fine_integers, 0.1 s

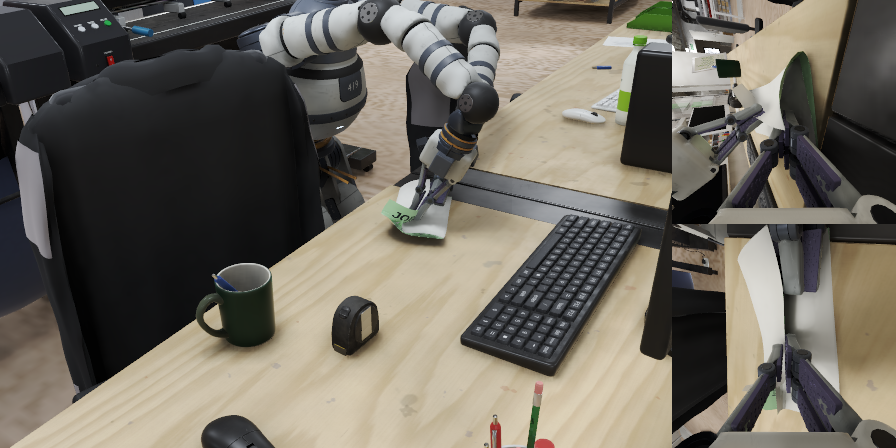R 435 -304 32, -42 -9 -90, 88 18 -43, 2. L 423 -220 17, 10 -89 -45, -5 44 -90, 0. Camera 982 -1301 594, -53 71 -46, 81 58 -4
43453,-30392,3186,-17842,-21836,4976,191,42254,-22046,1686,-1564,26167,-16205,0

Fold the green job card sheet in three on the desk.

43872,-30097,2531,-17510,-23177,3938,25,42045,-22346,1283,-1523,26293,-16203,0
